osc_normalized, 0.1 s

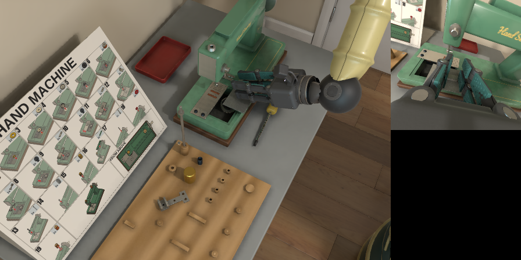R 812 -48 96, 89 -21 -41, -23 -97 0, 23. Base. Camera 727 606 840, 17 -54 -82, -96 -30 -1

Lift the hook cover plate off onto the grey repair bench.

[-0.035, -0.142, 0.001, 0.000, 0.000, 0.000, 0.73, 0.000, 0.000, 0.000]
